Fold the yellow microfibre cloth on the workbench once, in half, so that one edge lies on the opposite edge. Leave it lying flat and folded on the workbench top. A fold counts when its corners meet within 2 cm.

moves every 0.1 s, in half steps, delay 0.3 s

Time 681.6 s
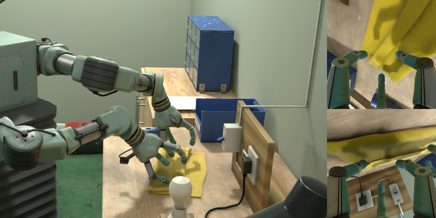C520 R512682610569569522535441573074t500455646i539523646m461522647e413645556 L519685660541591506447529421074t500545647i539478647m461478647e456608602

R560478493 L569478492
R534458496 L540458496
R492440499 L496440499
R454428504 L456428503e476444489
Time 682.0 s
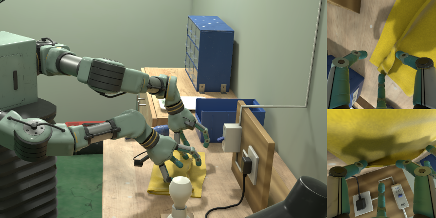C520 R523682609569569523535441573074t500455646i539523646m461522647e418642567 L532685658541591506447530421074t500545647i539478647m461478647e461609606

R418424507 L420424508e457430477
R396424509 L398424510
R382428513 L384428513
R379436514e468472417 L382436513
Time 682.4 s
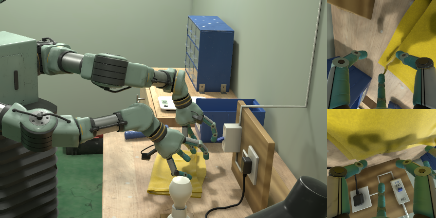C520 R525673608570568522535441573074t500455646i539523646m461522647e419636564 L533677658542591507447530421074t500545647i539478647m461478647e460601606

R388450513e471474431 L390448514
R404462510e476478446 L406460511e454444491
R435478507 L435476507e468454499
R464486504
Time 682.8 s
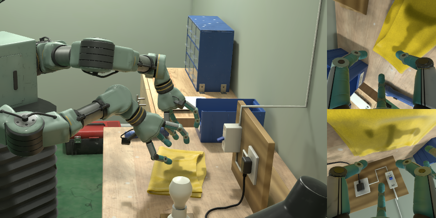C520 R507663610570568522535441573074t500455646i539523646m461522647e414632550 L516666660542590507447530421074t500545647i539478647m461478647e450591602

hold
hold
hold
hold
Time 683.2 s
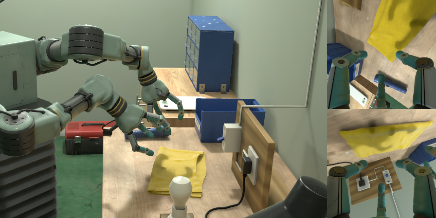C520 R498659611570568522535441573074t500455646i539523646m461522647e412631546 L507662661542590506447530421074t500545647i539478647m461478647e447585601

R522502498 L524502511
R549510495 L552508520
R581522495 L586522533
R604534492 L607534539e588540549
